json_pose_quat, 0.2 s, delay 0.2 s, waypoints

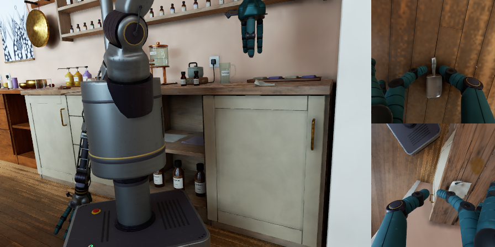R 616 -51 1074, -1 0 -100, 52 86 0, 21, tips 0 -26 232, 37 163 208, 0 23 235, -37 156 213. L -360 517 30, -19 15 -97, 59 81 1, 35, tips 0 33 232, 37 -164 206, 0 -30 234, -37 -161 209. Camera -14 -1203 992, 24 95 -20, 97 -25 -5
{"right": {"position": [0.616, -0.051, 1.074], "rotation": [0.004, -0.268, -0.963, -0.001], "gripper": 0.021, "thumb": [0.000, -0.026, 0.232], "index": [0.037, 0.163, 0.208], "middle": [0.000, 0.023, 0.235], "ring": [-0.037, 0.156, 0.213]}, "left": {"position": [-0.360, 0.517, 0.030], "rotation": [0.112, -0.309, -0.943, -0.042], "gripper": 0.035, "thumb": [0.000, 0.033, 0.232], "index": [0.037, -0.164, 0.206], "middle": [0.000, -0.030, 0.234], "ring": [-0.037, -0.161, 0.209]}}

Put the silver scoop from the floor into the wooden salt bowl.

{"right": {"position": [0.617, -0.051, 1.074], "rotation": [0.003, -0.268, -0.963, -0.008], "thumb": [0.000, -0.027, 0.232], "index": [0.037, 0.165, 0.207], "middle": [0.000, 0.024, 0.235], "ring": [-0.037, 0.164, 0.206]}, "left": {"position": [-0.361, 0.517, 0.029], "rotation": [0.114, -0.313, -0.942, -0.042], "gripper": 0.030, "thumb": [0.000, 0.030, 0.232], "middle": [0.000, -0.027, 0.234], "ring": [-0.037, -0.164, 0.207]}}
